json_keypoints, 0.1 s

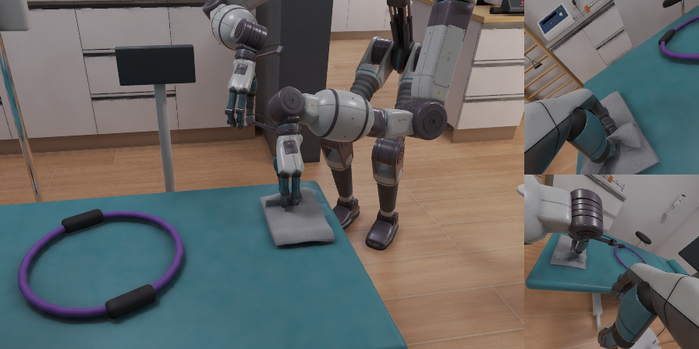R 565 -224 158, 0 1 -100, 97 26 0, 70, tips 22 13 153, 30 103 155, 6 103 155. L 724 38 38, 2 3 -100, -69 -72 -4, 7, tips 21 -39 153, 30 -67 155, 6 -65 155. Camera 1599 565 688, -72 -50 -49, -58 82 1
{"right": {"points": [564.7, -225.2, 277.9, 521.2, -235.9, 157.9, 608.1, -212.6, 158.0], "thumb": [21.6, 12.5, 153.3], "index": [29.7, 102.9, 155.0], "middle": [5.9, 103.0, 154.6]}, "left": {"points": [721.1, 34.1, 157.8, 714.4, 28.0, 37.4, 732.8, 47.1, 38.3], "thumb": [21.3, -39.0, 153.1], "index": [29.7, -66.9, 154.6], "middle": [6.1, -65.1, 154.8]}}

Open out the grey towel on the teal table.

{"right": {"points": [564.8, -225.1, 277.8, 521.2, -235.9, 157.8, 608.2, -212.5, 157.9], "index": [29.8, 102.8, 155.0], "middle": [5.9, 102.8, 154.5]}, "left": {"points": [722.8, 36.5, 164.8, 718.4, 32.8, 44.5, 732.2, 47.2, 45.2], "thumb": [23.5, -62.0, 145.7], "index": [29.5, -53.5, 148.8], "middle": [6.7, -56.6, 151.1]}}
